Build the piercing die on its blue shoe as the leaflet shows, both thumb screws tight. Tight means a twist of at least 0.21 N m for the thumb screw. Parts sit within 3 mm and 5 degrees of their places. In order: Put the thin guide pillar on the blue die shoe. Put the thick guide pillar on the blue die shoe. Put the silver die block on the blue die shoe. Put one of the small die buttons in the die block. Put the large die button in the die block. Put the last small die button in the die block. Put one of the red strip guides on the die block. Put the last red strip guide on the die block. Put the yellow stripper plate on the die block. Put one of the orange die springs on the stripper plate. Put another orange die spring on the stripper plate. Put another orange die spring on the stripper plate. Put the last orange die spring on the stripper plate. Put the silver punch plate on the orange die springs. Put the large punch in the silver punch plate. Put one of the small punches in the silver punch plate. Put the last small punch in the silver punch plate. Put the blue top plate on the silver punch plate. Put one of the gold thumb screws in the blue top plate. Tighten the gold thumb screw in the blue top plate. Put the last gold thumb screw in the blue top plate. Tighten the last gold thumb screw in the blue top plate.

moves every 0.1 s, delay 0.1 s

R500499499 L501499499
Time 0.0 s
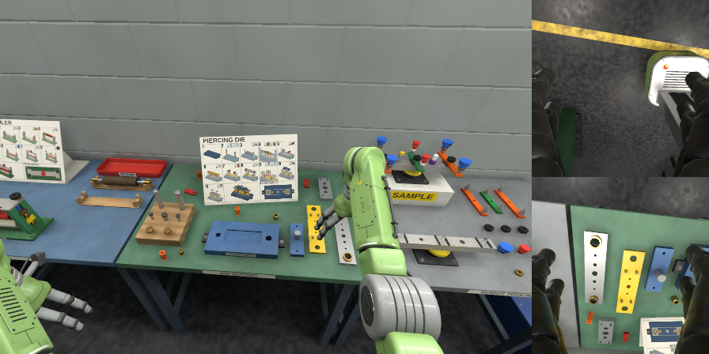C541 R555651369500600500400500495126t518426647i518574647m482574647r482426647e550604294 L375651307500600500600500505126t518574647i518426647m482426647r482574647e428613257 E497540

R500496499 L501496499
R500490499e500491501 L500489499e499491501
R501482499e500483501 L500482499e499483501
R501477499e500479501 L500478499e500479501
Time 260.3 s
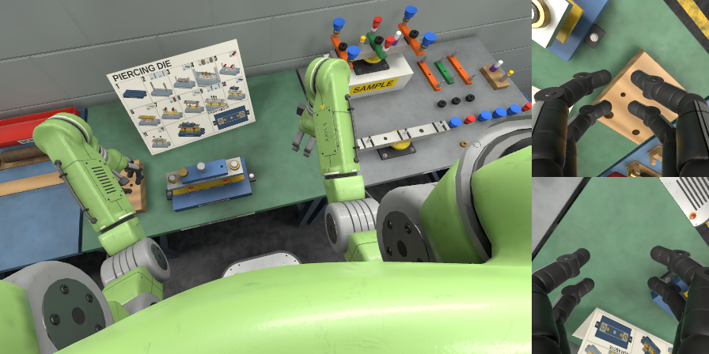C568 R529664351500600500449500414061t518462646i518538647m482538647r482462647e540620276 L391673317501600500439500421020t519518647i518482646m482483646r482517646e432632256 E487567

L456521483
L457520484501499501500
L461519485
L466518487500499502500
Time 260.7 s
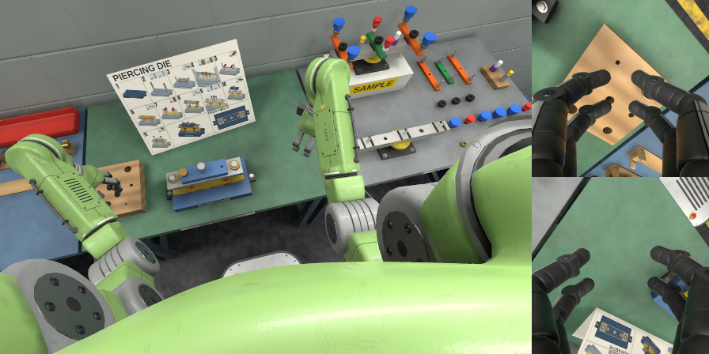C568 R529664351500600500449500414061t518462646i518538647m482538647r482462647e540620276 L372682310501600500440501420020t519518647i518482646m482483646r482518646e425632257 E487567

L476514491
L485510494
L493505497
hold
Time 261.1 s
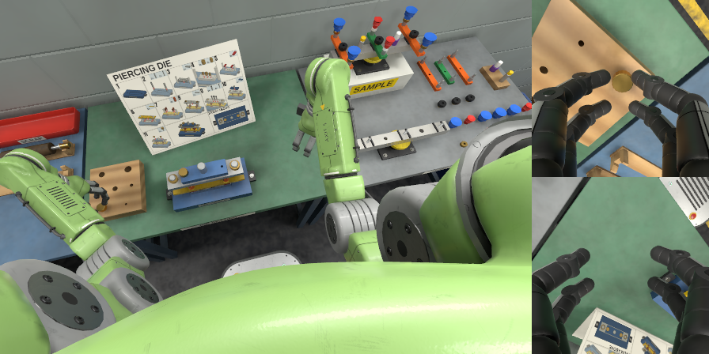C568 R529664351500600500449501414061t518462646i518538647m482538647r482462647e540620277 L362688307500600500441500419020t519518647i518482646m482483646r482518646e421632258 E487567

hold
hold
hold
L501499499
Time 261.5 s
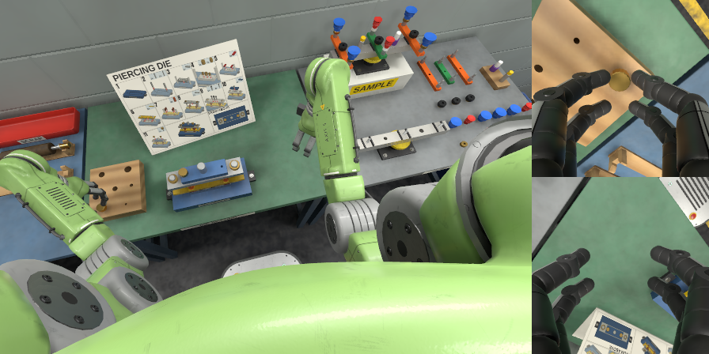C568 R529664351500600500449500414061t518462646i518538647m482538647r482462647e540620277 L362688307500600500441500419020t519518647i518482646m482483646r482518646e421632258 E487567

hold
L501498500
hold
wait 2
L501506499
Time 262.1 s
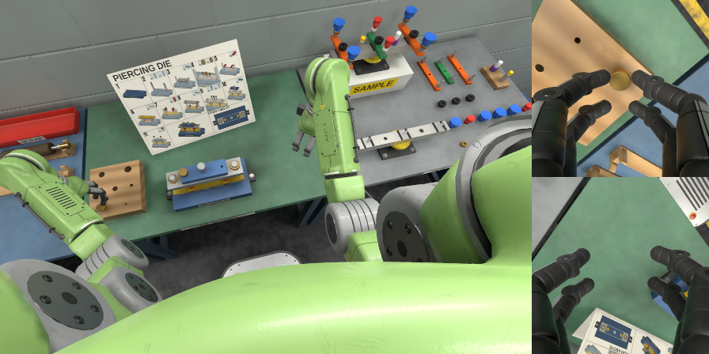C568 R529664351500600500449500414061t518462646i518538647m482538647r482462647e540620277 L362688307500600500441500419020t519518647i518482646m482483646r482518646e421632258 E487567

L501514499
L501517499
L501516499t500497500i500502500m500502500r500498500
L501510499t500495500i500504500m500504500r500495500
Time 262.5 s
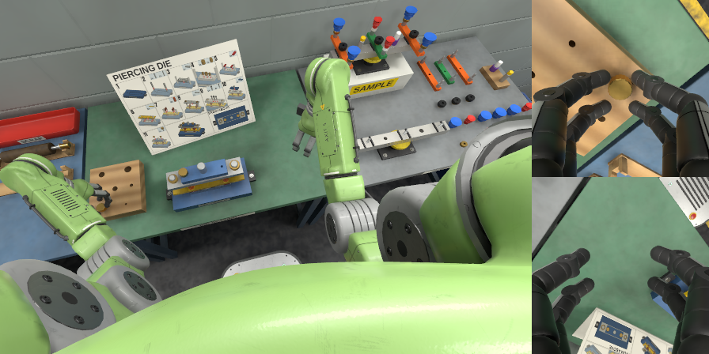C568 R529664351500600500449500414061t518462646i518538647m482538647r482462647e540620277 L362695307500600499441500419019t519518647i518482646m482483646r482517646e422633257 E487567

L501505499t500495500i500504500
Lt500495500i500504500m500504500r500495500
Lt500495500i500504500m500504500r500495500
Lt500495500i500504500m500504500r500495500
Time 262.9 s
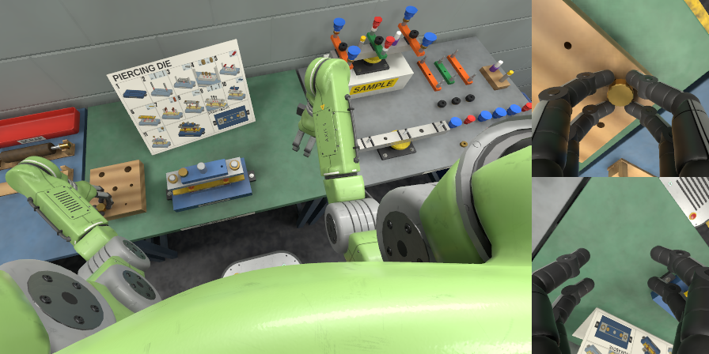C568 R529664351500600500449500414061t518462646i518538647m482538647r482462647e540620277 L362696307500600500441500419008t519511647i518487646m482488646r482512647e422634257 E487567

Lt500494500i500504500m500504500r500495500
Lt500495500i500505500m500504500r500495500
Li500499500m500505500r500500499
Li500499500m500505500r500501500
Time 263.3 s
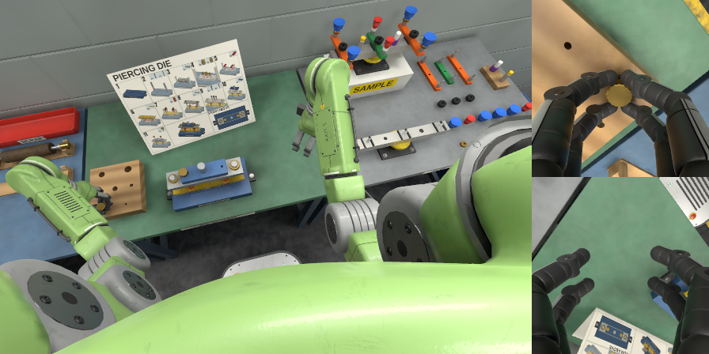C568 R529664351500600500449500414061t518462646i518538647m482538647r482462647e540620277 L362696307500600500441500419001t519507648i518489647m482490647r482508647e422634257 E487567

Lt500497499i500503499m500502499r500497499
Lt499493496i500510496m500507496r500490496
Lt499489494i500516493m500513493r500484493
L500497499t499487494i500518492m500516492r500483492
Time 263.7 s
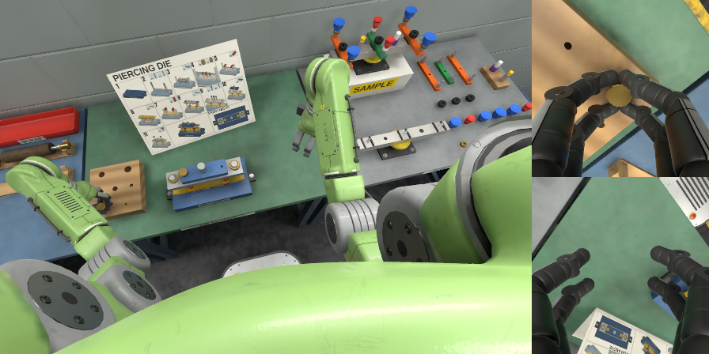C568 R529664351500600500449500414061t518462646i518538647m482538647r482462647e540620277 L362696307500600500441500419000t519504646i518491646m482493646r482506646e422634257 E487567

L500494499
L501486499
L502478500
L505470500500499500500
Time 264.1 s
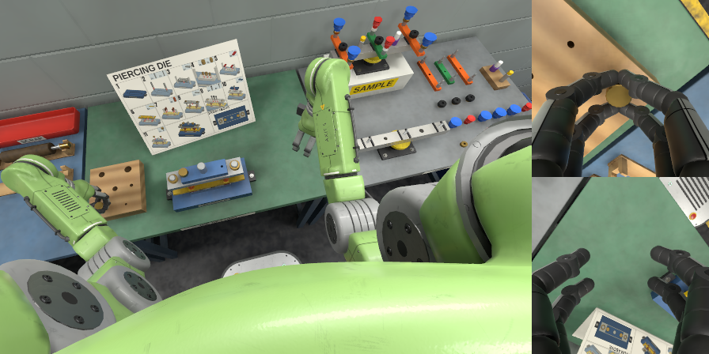C568 R529664351500600500449500414061t518462646i518538647m482538647r482462647e540620276 L363691307500600500441500419000t519503646i518492646m482493646r482505646e422633257 E487567

L510466500
L519469502500498499500
L529475505500497499500
L539480509500496500500
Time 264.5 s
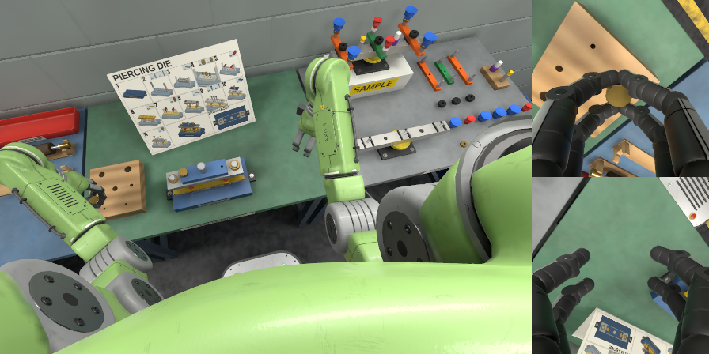C568 R529664351500600500449500414061t518462646i518538647m482538647r482462647e540620277 L370679308500600500443500418000t519503646i518492646m482493646r482505646e425632256 E487567

L546483514500495500500
L548485520499495499500
L546486524499495499500
L545486526500495499500
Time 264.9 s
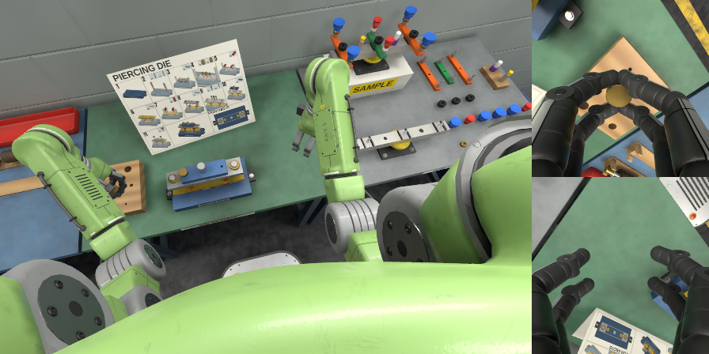C568 R529664351500600500449500414061t518462646i518538647m482538647r482462647e540620277 L389672316499600500449499414000t519503646i518492646m482493646r482505646e432632256 E487567

L544486527500495499500
L543486528500495499500
L544487528500496499500
L545487527501496499500
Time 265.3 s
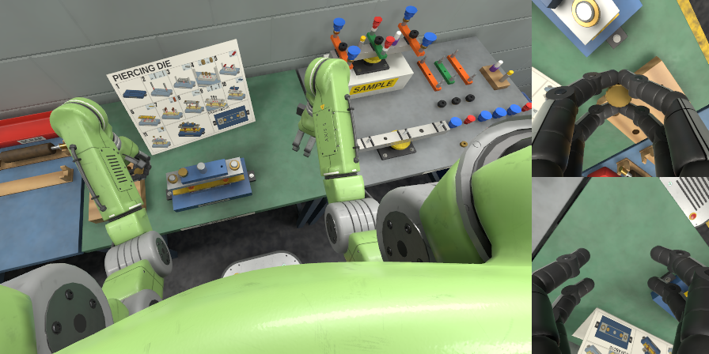C568 R529664351500600500449501414061t518462646i518538647m482538647r482462647e540620276 L407666328500600499455499411000t519503646i518492646m482493646r482505646e436630262 E487567

L545488526501495499500
L547491522500495499500
L548492518500495499500
L550493512501495500500
